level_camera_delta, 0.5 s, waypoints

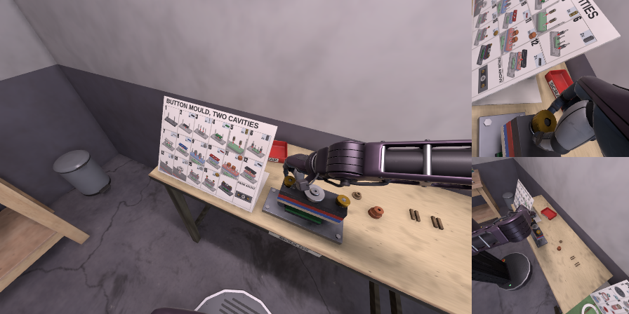R 157 409 299, 0 100 0, -35 0 94, 16, tips 13 20 105, 12 59 105, 6 38 53, -9 35 47, -18 35 43. Base. Camera 561, 0 72 69, 100 0 0

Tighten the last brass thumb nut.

R500499500501560500485t501515496i502485496m500500500r500501499l501499501 B500500500
